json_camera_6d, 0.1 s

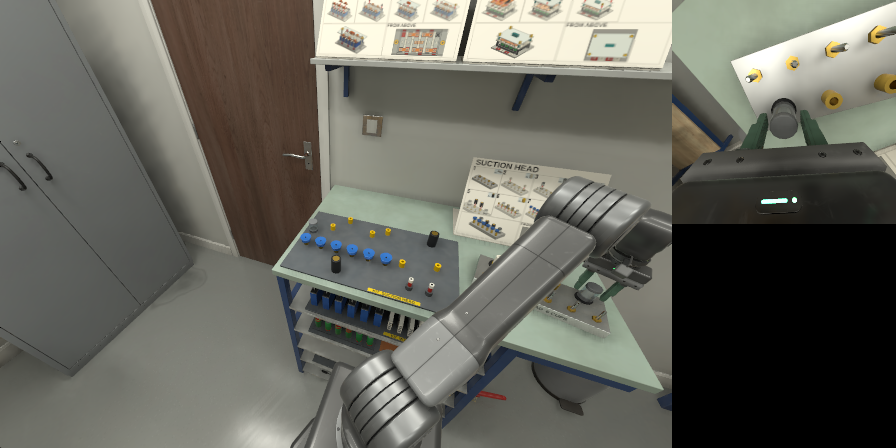R 721 187 698, 0 78 62, -70 -45 56, 46. Base. Camera 1533, 0 -78 -63
{"arm": {"position": [0.721, 0.187, 0.698], "rotation": [-0.715, 0.435, -0.547, -0.699, -0.446, 0.559], "gripper": 0.046}, "base": [0.000, 0.000, 0.000]}

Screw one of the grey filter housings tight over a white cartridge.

{"arm": {"position": [0.721, 0.187, 0.698], "rotation": [-0.601, 0.502, -0.623, -0.800, -0.380, 0.465], "gripper": 0.046}, "base": [0.000, 0.000, 0.000]}
